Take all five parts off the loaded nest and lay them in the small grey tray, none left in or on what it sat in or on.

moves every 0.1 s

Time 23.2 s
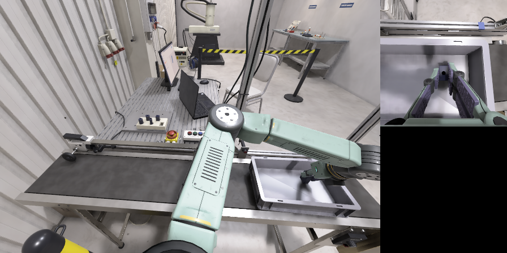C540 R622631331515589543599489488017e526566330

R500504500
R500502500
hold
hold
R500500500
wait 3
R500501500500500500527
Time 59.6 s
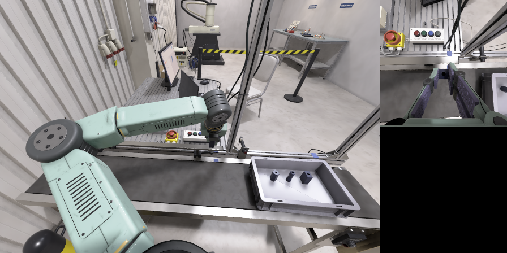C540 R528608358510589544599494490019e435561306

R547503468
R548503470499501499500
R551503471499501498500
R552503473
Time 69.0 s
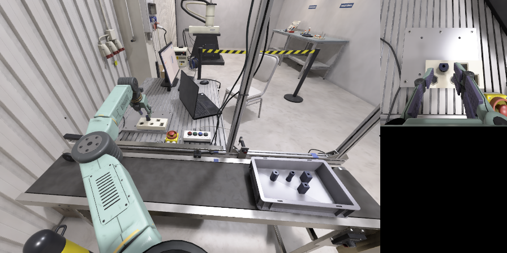C540 R434623431502590544600500494044e440579315

R502520510
R501520510
R501517509
R500513507
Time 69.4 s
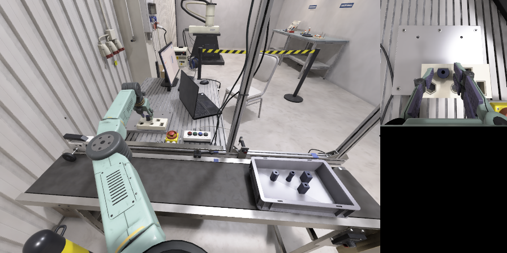C540 R435631435503590543600500494044e445583319

hold
R500502501
hold
R500500500
R500500500500500499471
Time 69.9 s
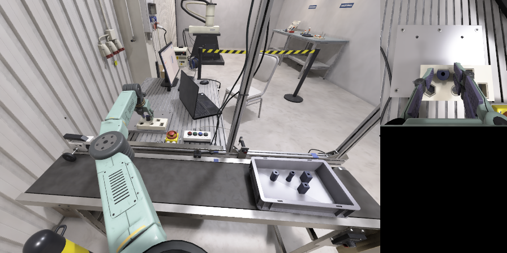C540 R435632436502590544600501494044e446583320

hold
hold
R500500500
hold
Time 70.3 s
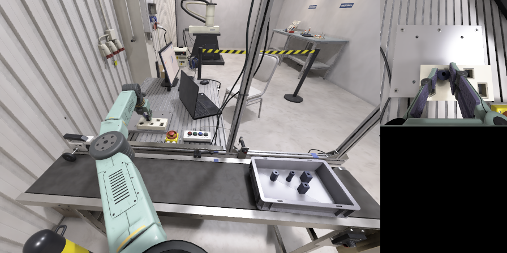C540 R435632436503590544600500494025e446583320

hold
hold
hold
R500499500
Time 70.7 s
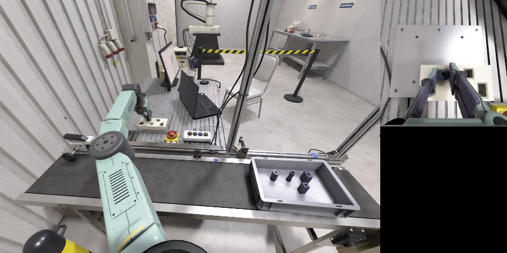C540 R435632436503590544600500494025e446583320

R500493500
R500485500
R500477500
R502471499
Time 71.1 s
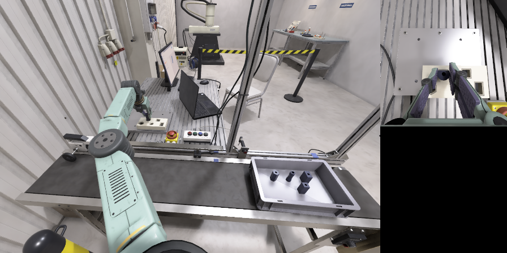C540 R434627436503590544600500494024e447581320

R508461495
R516457490
R528461482500501499500
R539475475e475494478
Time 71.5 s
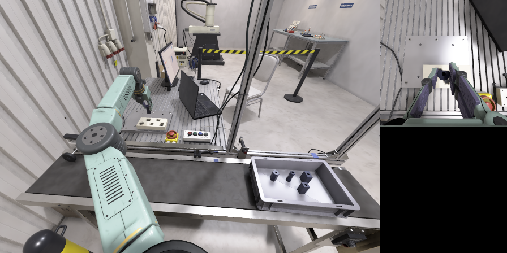C540 R441610432503590544600500493024e443573316

R546487470
R547495470499501498500
R549498469
R548498469499501498500
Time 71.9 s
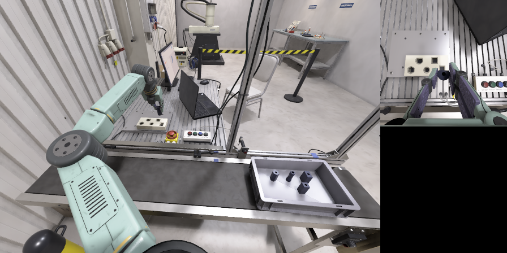C540 R461607419505590544600499493024e433572308

R547498468
R547498467499501498500
R546499465
R546500463
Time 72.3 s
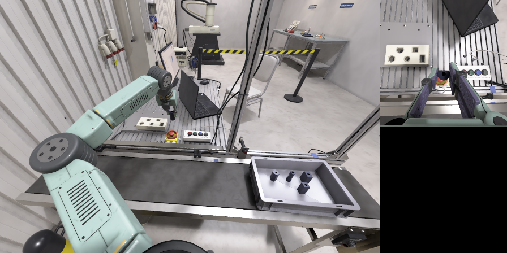C540 R481606405506590544600497492024e430570303

R542500462499500499500
R542501460499501498500
R539501459
R538502457e498498497
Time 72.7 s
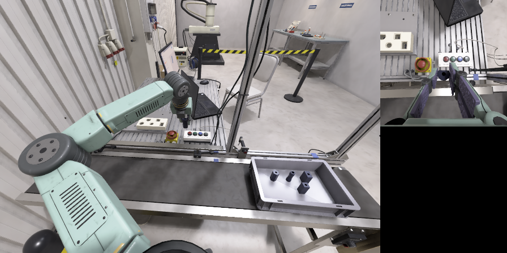C540 R498606389508590544600496491024e429568301

R536503456499500499500e499500499
R537504456499501498500e501499501
R538504458
R539503459
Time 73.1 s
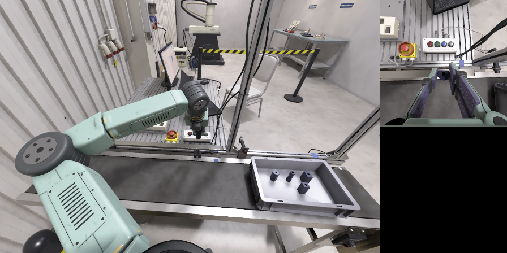C540 R513607371510589544599494490024e429567301

R541503460
R544504461499501499500
R545504464
R547504465499501498500
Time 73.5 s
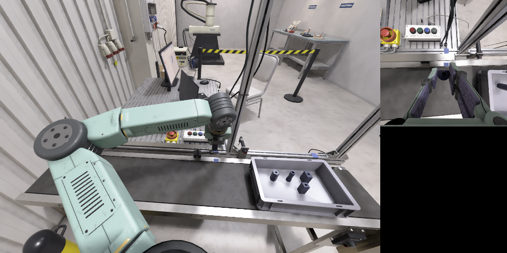C540 R531608355510590543599493490024e437562308

R547504468
R548504470
R550504472500501499500
R552504474
